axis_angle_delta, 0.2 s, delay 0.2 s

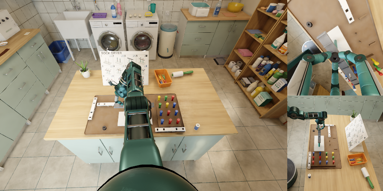R 605 164 1066, -1 2 -100, 56 -83 -2, 22, tips 0 -20 152, 16 9 151, -16 9 152. Base. Head 5 49. Camera 107 6 1714, 66 5 -75, 8 -100 0

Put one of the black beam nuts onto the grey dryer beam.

position: 0.0 0.0 -0.2; rotation: 0.10 -0.99 -0.09 0.1; gripper: 0.7; thumb: 0.0 1.2 -0.5; index: -1.3 -1.1 -0.8; middle: 1.2 -1.0 -0.8
base: 0.0 0.0 0.0
